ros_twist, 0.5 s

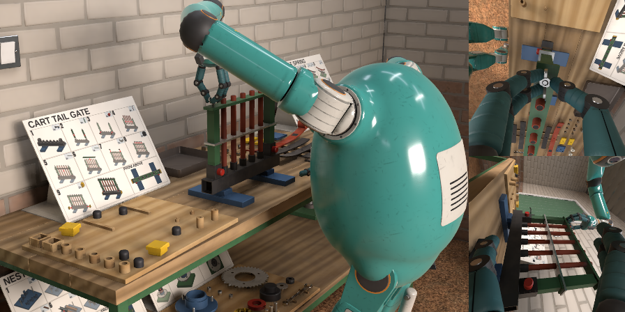R 287 -174 962, 23 95 21, -23 -16 96, 126, tips 0 -75 146, 12 74 147, -12 74 147. L 438 118 1158, 0 1 -100, 99 15 0, 6, tips 0 12 145, 12 -10 146, -12 -10 146. Base. Camera -721 1568 1523, 58 -77 -28, -80 -60 -1

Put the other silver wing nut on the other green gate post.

right_twist: {linear: {x: 0.000, y: 0.000, z: 0.000}, angular: {x: 0.00, y: 0.00, z: 0.00}}
right_gripper: {position: 0.126}
right_thumb: {thumb_x: 0.000, thumb_y: 0.000, thumb_z: 0.000}
right_index: {index_x: 0.000, index_y: 0.000, index_z: 0.000}
right_middle: {middle_x: 0.000, middle_y: 0.000, middle_z: 0.000}
left_twist: {linear: {x: 0.000, y: 0.000, z: -0.010}, angular: {x: 0.00, y: 0.00, z: 0.00}}
left_gripper: {position: 0.000}
left_thumb: {thumb_x: 0.000, thumb_y: 0.000, thumb_z: 0.000}
left_index: {index_x: 0.000, index_y: 0.000, index_z: 0.000}
left_middle: {middle_x: 0.000, middle_y: 0.000, middle_z: 0.000}
cmd_vel: {linear: {x: 0.000, y: 0.000}, angular: {z: 0.000}}
